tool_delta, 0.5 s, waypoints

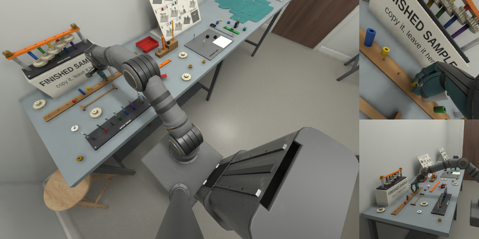R -436 520 531, 0 100 0, -73 0 69, 6, tips 13 30 104, 20 49 105, 6 49 105. Base. Camera 551, 0 90 44, 100 0 0

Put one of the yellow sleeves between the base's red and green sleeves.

R529440448500500499494t500507498i500498499m500496499 B500500500
